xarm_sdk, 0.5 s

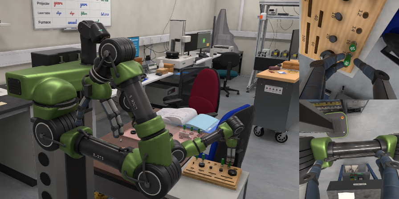R 252 -228 1261, 0 0 -100, 100 0 0, 126, tips 0 -75 146, 12 74 147, -12 74 147. L 486 624 807, 5 -11 -99, -29 95 -12, 20, tips 0 19 146, 12 -18 146, -12 -18 146. Base. Camera 745 -840 1586, -45 84 -29, 88 48 3
right.set_servo_cartesian([251.6, -228.4, 1261.3, -179.9, 0.1, 90.0])
right.set_gripper_position(850)
right.move_thumb(0.0, -74.8, 145.6)
right.move_index(11.5, 73.6, 146.7)
right.move_middle(-11.5, 73.6, 146.7)
left.set_servo_cartesian([486.5, 623.6, 807.0, -172.9, 0.6, -162.6])
left.set_gripper_position(136)
left.move_thumb(0.0, 19.3, 145.8)
left.move_index(11.5, -18.0, 146.1)
left.move_middle(-11.5, -17.9, 146.1)
base.move(0.0, 0.0, 0.0)

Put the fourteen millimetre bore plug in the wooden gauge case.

right.set_servo_cartesian([251.7, -228.4, 1261.3, -179.9, 0.0, 90.0])
left.set_servo_cartesian([441.7, 643.6, 885.7, -173.9, 0.3, -162.9])
left.set_gripper_position(146)
left.move_thumb(0.0, 20.7, 145.8)
left.move_index(11.5, -19.6, 146.6)
left.move_middle(-11.5, -19.3, 146.6)
base.move(0.1, 0.0, 0.0)
